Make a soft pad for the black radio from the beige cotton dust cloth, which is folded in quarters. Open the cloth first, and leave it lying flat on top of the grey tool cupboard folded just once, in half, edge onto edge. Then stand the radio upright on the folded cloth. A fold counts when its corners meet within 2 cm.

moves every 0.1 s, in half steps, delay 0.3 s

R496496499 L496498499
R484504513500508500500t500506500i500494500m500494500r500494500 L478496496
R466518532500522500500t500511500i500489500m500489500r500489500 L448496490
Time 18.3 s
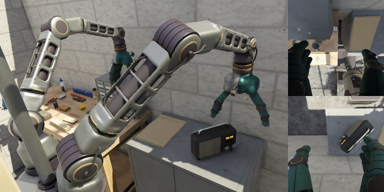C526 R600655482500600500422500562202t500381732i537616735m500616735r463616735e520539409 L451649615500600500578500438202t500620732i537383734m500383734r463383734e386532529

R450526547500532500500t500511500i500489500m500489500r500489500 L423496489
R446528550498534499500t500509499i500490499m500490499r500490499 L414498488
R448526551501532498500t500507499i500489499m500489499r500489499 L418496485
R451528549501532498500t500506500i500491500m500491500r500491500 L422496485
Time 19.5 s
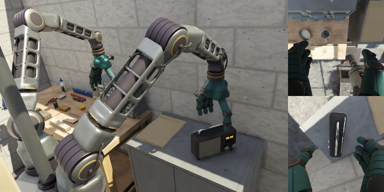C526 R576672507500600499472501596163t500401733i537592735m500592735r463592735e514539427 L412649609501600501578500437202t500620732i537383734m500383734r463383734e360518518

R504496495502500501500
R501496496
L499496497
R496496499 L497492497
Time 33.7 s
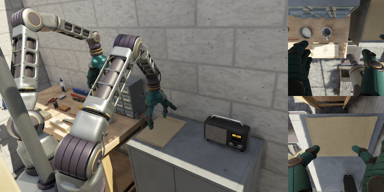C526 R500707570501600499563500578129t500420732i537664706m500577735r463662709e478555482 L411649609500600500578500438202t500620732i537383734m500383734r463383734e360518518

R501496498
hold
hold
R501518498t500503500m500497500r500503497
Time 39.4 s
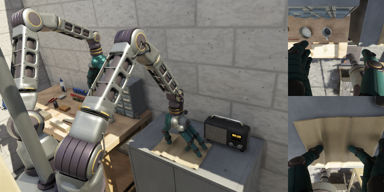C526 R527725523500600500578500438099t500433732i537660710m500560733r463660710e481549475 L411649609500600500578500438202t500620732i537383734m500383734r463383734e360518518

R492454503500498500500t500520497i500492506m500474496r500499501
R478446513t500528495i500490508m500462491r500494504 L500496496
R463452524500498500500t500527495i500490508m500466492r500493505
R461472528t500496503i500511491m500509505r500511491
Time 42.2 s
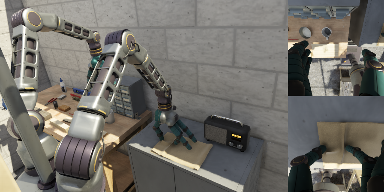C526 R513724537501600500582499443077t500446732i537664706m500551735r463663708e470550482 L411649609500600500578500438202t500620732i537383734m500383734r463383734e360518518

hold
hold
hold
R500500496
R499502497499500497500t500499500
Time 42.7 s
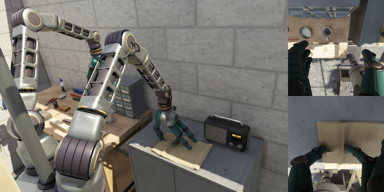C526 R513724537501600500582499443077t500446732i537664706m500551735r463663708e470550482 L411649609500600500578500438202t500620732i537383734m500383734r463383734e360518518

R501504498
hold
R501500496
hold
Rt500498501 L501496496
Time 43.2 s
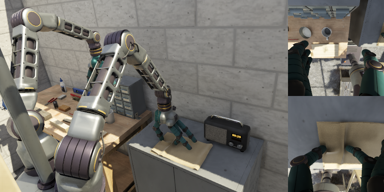C526 R513725537501600499582499443077t500446731i537664706m500551734r463663708e470551482 L411649609500600500578500438202t500620732i537383734m500383734r463383734e360518518

Rm500501500
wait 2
R501500496t500505500m500495500
R505500493t500511500m500489500
R508500490t500512500m500488500
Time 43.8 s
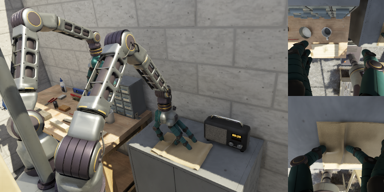C526 R513725537501600500582499443078t500446732i537664706m500552734r463663708e470551482 L411649609500600500578500438202t500620732i537383734m500383734r463383734e360518518

R511500489t500512500m500488500
R508500490t500503499i500499501m500496499r500501499
R507500492t500508498i500494506m500488497r500497503
R507498492t500513497i500490508m500481495r500492507
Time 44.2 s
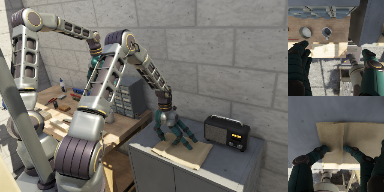C526 R514725536501600500582499443053t500457732i537664706m500538734r463663708e470550482 L411649609500600500578500438202t500620732i537383734m500383734r463383734e360518518

R507498492t500514497i500490508m500482495r500488510
R507498492t500512498i500490508m500487497r500488509
R505500491i500490507m500496500r500489508
R505500491t500502501i500489507m500501502r500492505
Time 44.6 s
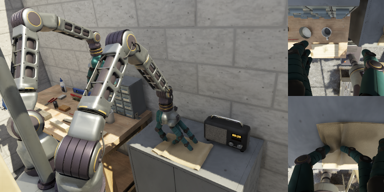C526 R515725535502600499582498443027t500467730i537654715m500522730r463655714e471550481 L411649609500600500578500438202t500620732i537383734m500383734r463383734e360518518

R505500493i500489507m500504503r500491506
R506498496t500498502i500489506m500504503r500493505
Ri500491505m500504502r500496502
Ri500499500r500505497
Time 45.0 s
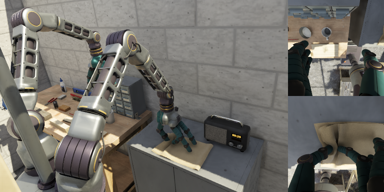C526 R517725534502600499582498443020t500472729i537640724m500521732r463641724e472551481 L411649609500600500578500438202t500620732i537383734m500383734r463383734e360518518

Rt500499501i500508496m500503501r500509494
Ri500512493r500509494
R501494498500500500500t500498501i500511493m500503501r500506495
R501488498t500493501i500512492m500508501r500507495
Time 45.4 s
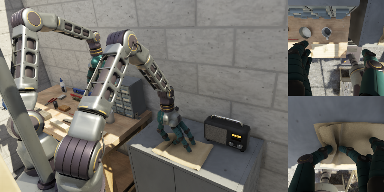C526 R517725534502600499582498443023t500471730i537638726m500523733r463645722e472551481 L411649609500600500578500438202t500620732i537383734m500383734r463383734e360518518

R499484497t500487501i500515488m500515501r500517486
R496488499t500485501i500515488m500516501
R494492500r500512490
R495494502
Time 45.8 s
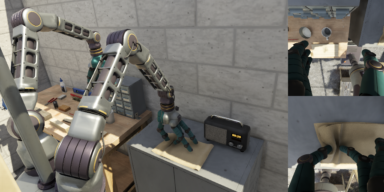C526 R517724534501600499582498443038t500465731i537654715m500532734r463652717e472550480 L411649609500600500578500438202t500620732i537383734m500383734r463383734e360518518

R495494502
R495496502
R496496500
hold
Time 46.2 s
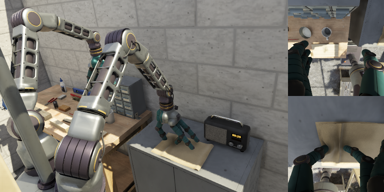C526 R516723535502600499582498443059t500455732i537664706m500542735r463664707e470549481 L411649609500600500578500438202t500620732i537383734m500383734r463383734e360518518

R499496497
hold
hold
hold
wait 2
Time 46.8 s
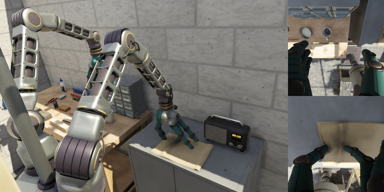C526 R515723535502600499582498443059t500455732i537664706m500542735r463664707e470549481 L411649609500600500578500438202t500620732i537383734m500383734r463383734e360518518

R500498496
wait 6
R501500496
R504504495
R504506495
R502504494500498500500
hold
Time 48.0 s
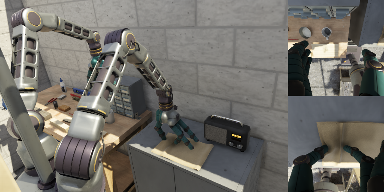C526 R515723535502600499582498443059t500455732i537664706m500542735r463664707e470550481 L411649609500600500578500438202t500620732i537383734m500383734r463383734e360518518

R500500496
hold
R501498496
hold
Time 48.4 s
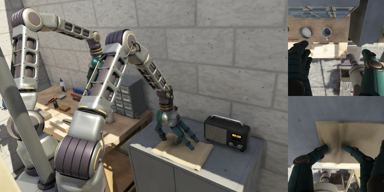C526 R516724535502600499582498443059t500455732i537664706m500542735r463664707e471550481 L411649609500600500578500438202t500620732i537383734m500383734r463383734e360518518

hold
hold
R499498497
R499500497
hold
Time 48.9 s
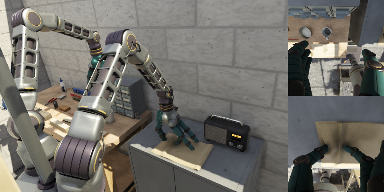C526 R516724535502600499582498443059t500455732i537664706m500542735r463664707e471550481 L411649609500600500578500438202t500620732i537383734m500383734r463383734e360518518

R501500496
hold
hold
Rt500498500m500503500
R498500499t500491500m500509500
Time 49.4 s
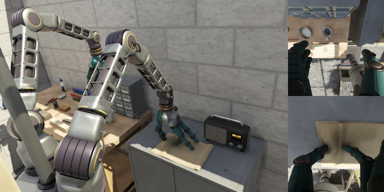C526 R516725535502600499583498444059t500455732i537664706m500542735r463664707e471550481 L411649609500600500578500438202t500620732i537383734m500383734r463383734e360518518

R496500500t500485500m500516500
R493498502t500484500m500516500
R493500502t500487499m500512499
R493500502m500507499
R493498502t500501500i500499501m500498500
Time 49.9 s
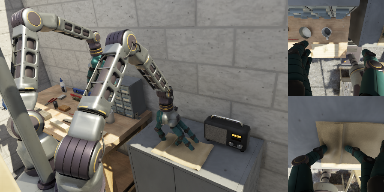C526 R515725535501600499582498443079t500446732i537664706m500553734r463664707e471550481 L411649609500600500578500438202t500620732i537383734m500383734r463383734e360518518

R493498502t500509500i500494505m500488500r500496503
R493498502t500515499i500490508m500480498r500491507
Rt500516499i500490508m500479497r500490508
Ri500490508m500487498r500490508
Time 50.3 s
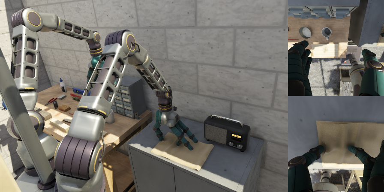C526 R514725536502600499583498444091t500439731i537664707m500559734r463664707e470551482 L411649609500600500578500438202t500620732i537383734m500383734r463383734e360518518

Rt500508500i500490507m500495500r500490507
Ri500489507m500499501r500489507
Ri500489507m500501502r500489507
Rt500502501i500489507r500489507
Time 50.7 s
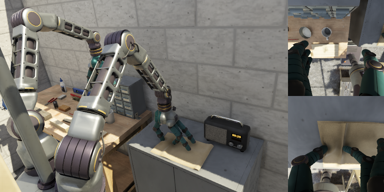C526 R513725537502600499583498444055t500455730i537651717m500538732r463652717e469551482 L411649609500600500578500438202t500620732i537383734m500383734r463383734e360518518

Rr500491505
Ri500499500r500499501
R501496498i500504497r500504498
R501490496t500495501i500512492m500506501r500512493
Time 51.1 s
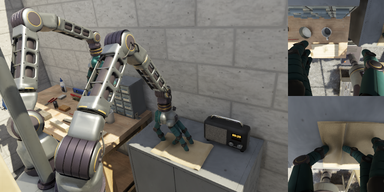C526 R513725537502600499582498444052t500458731i537637726m500538733r463638725e469551482 L411649609500600500578500438202t500620732i537383734m500383734r463383734e360518518

R501488498t500487501i500519487m500514501r500520486
R502488501t500483500i500519486m500517501r500521485
R500492504500502500500t500487500i500514489r500516487
R502496507i500509493
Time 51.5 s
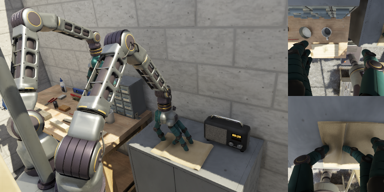C526 R513724536502600499582498443063t500453732i537647719m500544734r463648719e469550482 L411649609500600500578500438202t500620732i537383734m500383734r463383734e360518518

R500498506r500503497
R502496507i500503498
R500494504501500498500
hold
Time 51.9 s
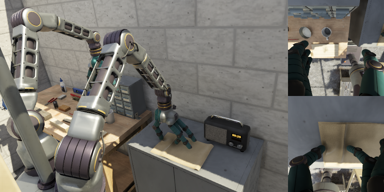C526 R513723538502600499582498443086t500441732i537662708m500556735r463664707e468551482 L411649609500600500578500438202t500620732i537383734m500383734r463383734e360518518

R499496497
R501496498500500500500
hold
hold
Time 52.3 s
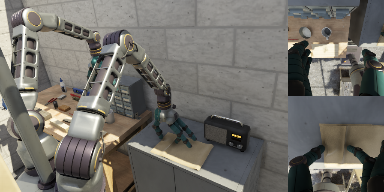C526 R513723539502600499582497443087t500441732i537664707m500556735r463664706e467551483 L411649609500600500578500438202t500620732i537383734m500383734r463383734e360518518

R486498480498500499500t500504500m500496500
R473496464498502499500t500510500m500490500
R475496465t500502500m500498500
R490498475t500506499i500495504m500491498r500495504
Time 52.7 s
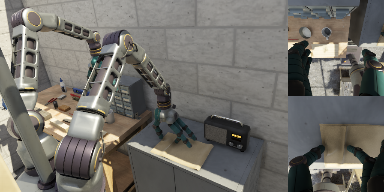C526 R513723539502600499582497443087t500441732i537664707m500556735r463664706e467550483 L411649609500600500578500438202t500620732i537383734m500383734r463383734e360518518

R504502484t500504500i500500499m500496500r500501500
R508504490t500505500i500501499m500496500
R507504492t500501500m500500501r500502498
R505502491t500506499i500497503m500491498r500496504
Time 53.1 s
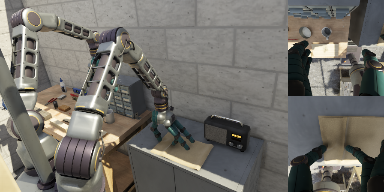C526 R509723533503600498581496442072t500447732i537661709m500548734r463662708e465548481 L411649608500600500578500438202t500620732i537383734m500383734r463383734e360518518

R505500493t500502500i500501500m500499500r500501500
Rt500504499i500499501m500495499r500498501
R501498496t500500501i500502499m500503501r500501499
Rr500503497
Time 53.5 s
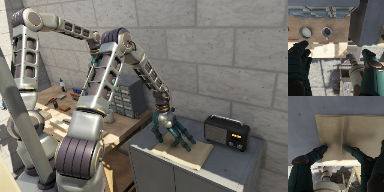C526 R511724532503600498581497442062t500452731i537662708m500542733r463663708e467548481 L411649609500600500578500438202t500620732i537383734m500383734r463383734e360518518

hold
Ri500501499
hold
hold
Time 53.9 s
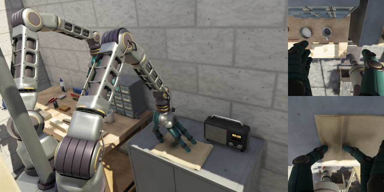C526 R511724532502600498581497442063t500453732i537663708m500544734r463661710e467548481 L411649609500600500578500438202t500620732i537383734m500383734r463383734e360518518

R501496496
R504496495
R507498492
R508498490
R511498489
R511498489t500500499
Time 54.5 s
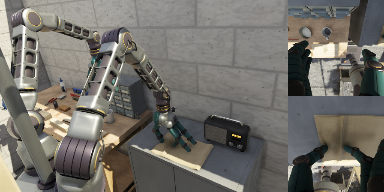C526 R512724531503600498581497442064t500452732i537663708m500544734r463661709e467548481 L411649609500600500578500438202t500620732i537383734m500383734r463383734e360518518

R510498491
R507498494
hold
Rt500501500
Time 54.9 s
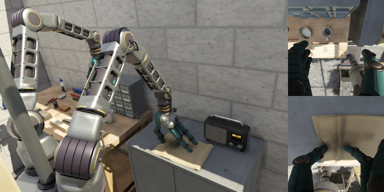C526 R514724530502600498581497442064t500452732i537663708m500544734r463661709e469548480 L411649609500600500578500438202t500620732i537383734m500383734r463383734e360518518

R499496497
Rt500497500m500504500
R501492498499500497500t500490500m500510500
R499488502500500496500t500488500m500511500
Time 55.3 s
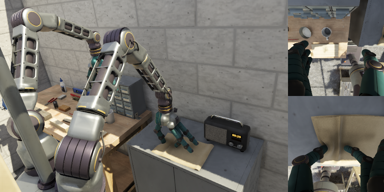C526 R514724530502600498581497442064t500452731i537663708m500544734r463661709e469548480 L411649609500600500578500438202t500620732i537383734m500383734r463383734e360518518

R492488514t500492500
R488492525
R484494535
R486496537
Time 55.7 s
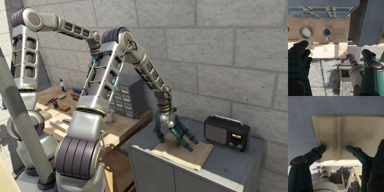C526 R514723531504600498581495442084t500442731i537663708m500555734r463661709e466547481 L411649609500600500578500438202t500620732i537383734m500383734r463383734e360518518

R489498528500498500500
R495500519
hold
hold
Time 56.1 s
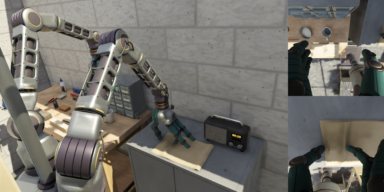C526 R511723539505600497581494442086t500442731i537663708m500556734r463661709e463550484 L411649609500600500578500438202t500620732i537383734m500383734r463383734e360518518

hold
hold
R499496491502504501500t500505500i500502498m500495500r500503497 L524522466503498497500
R498494484502510501500 L550548433507498494500
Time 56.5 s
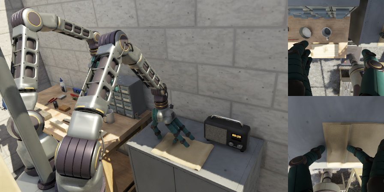C526 R510723540505600497582495443086t500442731i537663708m500556734r463661709e463551485 L411649609500600500578500438202t500620732i537383734m500383734r463383734e360518518

R498494478501512503500 L565562411509498493500
R499494476501510503500t500503500i500501498m500496500r500503497 L562558412509496493500
R498496478502510501500i500503497m500499500r500504496 L560558416509496493500
R496496481502510501500t500503500i500502498m500495499r500503497 L560560418507496492500
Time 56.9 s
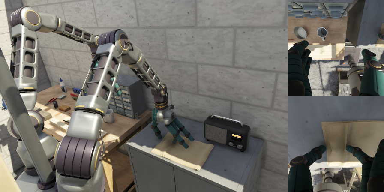C526 R510723538504600498578496438077t500445732i537662709m500551734r463660710e463549484 L419657599503600503579500439202t500620732i537383734m500383734r463383734e361516514

R495496481499510502500t500501500i500506494m500501500r500506494 L560560418507498492500
R497496480499510502500i500506494r500506494 L559560415508498490500
Rt500499500r500504496 L560560416508496490500
L560560416507496492500
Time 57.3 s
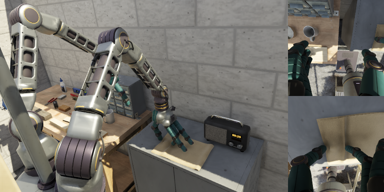C526 R509722534503600498574497433072t500448732i537659711m500548734r463659712e463548482 L432671583507599510581500441202t500619732i537383734m500383734r463383734e365514510

Rr500504496 L560562418507498492500
Rr500504496 L561564421507498492500
Rr500504496 L556568427507498492500
Rr500508493 L552570439507496492500
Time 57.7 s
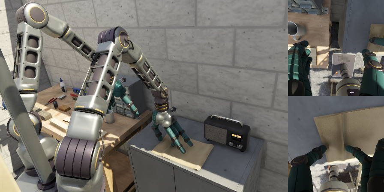C526 R509722532502600498572497431075t500447732i537659711m500550734r463657713e463547482 L445684567512598516582499443202t500620732i537383734m500383734r463383734e378514506

L542572454507498492500
R499496497 L535572466507498494500
Rr500506494 L531574476507498494500
L530576479507498494500
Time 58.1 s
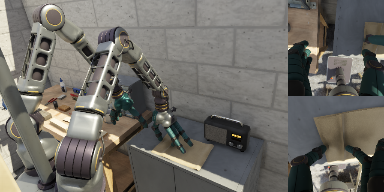C526 R509722532502600498572497431075t500447732i537659711m500550734r463659711e463547482 L456699554517596521584498445202t500620732i537383734m500383734r463383734e400518500

L528576483507498494500
Rr500504496 L525572484506498496500
Rr500504496 L514544491
Rr500504496 L503514497503500499500
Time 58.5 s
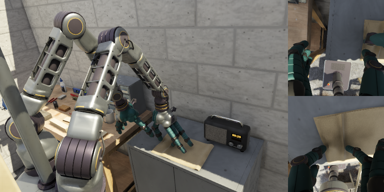C526 R509722532502600498572497431075t500447732i537659711m500550734r463660711e463547482 L463716550520595525584496447202t500620732i537383734m500383734r463383735e422529495

Rr500504496
Rr500504496
Rr500504496
Rr500504496
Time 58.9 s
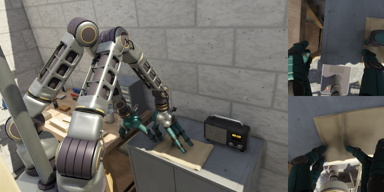C526 R509722532502600498572497431075t500447732i537659711m500550734r463658713e463547482 L465722549521594527585497447202t500620732i537383735m500383735r463383735e429534493

Rr500504496 L500500500
R498498499r500504496
Rr500505496
Rr500506495
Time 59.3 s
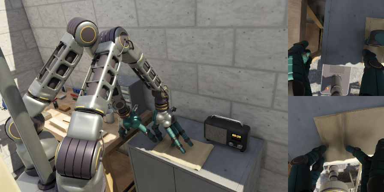C526 R509722532502600498572497431075t500447732i537659711m500550734r463654715e463547482 L465722549521594527585497447202t500620732i537383735m500383735r463383735e429534493

Rr500507494
Rr500506494
Rr500506494
Rr500506494
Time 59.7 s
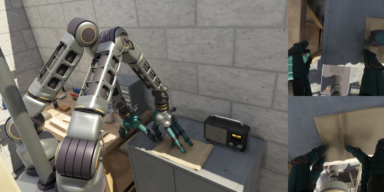C526 R509722532502600498572497431075t500447732i537659711m500550734r463657713e463547482 L465722549521594527585497447202t500620732i537383735m500383735r463383735e429534494

Rr500508493
Rt500502500i500505495m500498500 L501498498e496504516
R499498497t500504500m500495500 L506502496e500508517
R501500498t500504500 L512506496
R503502497t500505500m500495500r500504496 L515510495
R508500495t500505500m500496500 L515508495
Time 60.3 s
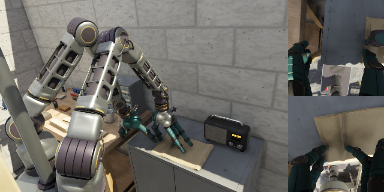C526 R509722532502600498572497431073t500448732i537658712m500549734r463660711e463547482 L465722549521594527585497447202t500620732i537383735m500383735r463383735e429535495

R512498492t500501500m500499500 L510506497
R510496491t500505499i500504496m500492498r500502498 L505502498
R507496492t500501500i500506494m500498500r500505496 L501500498
R504498495t500506499i500504496m500492499r500502498 L498498499
